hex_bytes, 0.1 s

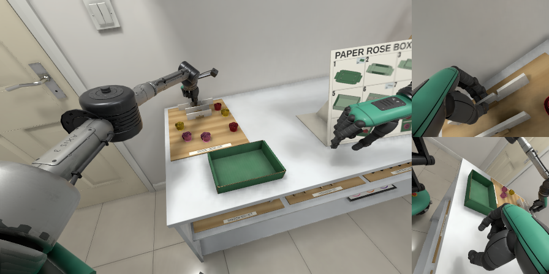R 340 315 270, -14 99 1, -99 -14 8, 25, tips 14 19 125, 15 75 125, 7 43 74, -10 40 66, -22 40 59. L -92 376 678, -1 100 5, 22 5 -97, 1, tips 15 -39 124, 23 -55 125, 6 -55 125, -10 -40 62, -21 -39 56. Base. Head 23 29. Camera 1192, -7 68 73, 100 10 0

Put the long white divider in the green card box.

800800800800800800BC4800800800800800800800800800800800800800800800800800800800800800FFF7F380D80080D7F47FE8057EE7FF800800800800800800800800800800800
